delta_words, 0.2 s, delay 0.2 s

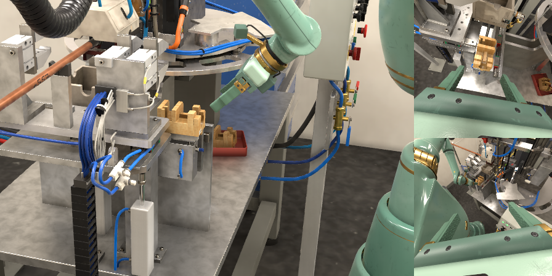R 460 97 1696, -66 65 -38, -55 -7 84, 110. L 49 526 1348, -68 71 17, 24 1 97, 82. Camera 904, 1 42 91, 100 -3 0

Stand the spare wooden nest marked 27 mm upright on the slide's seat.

R right 0 L right 10 up 11 near 3 tipaway 0
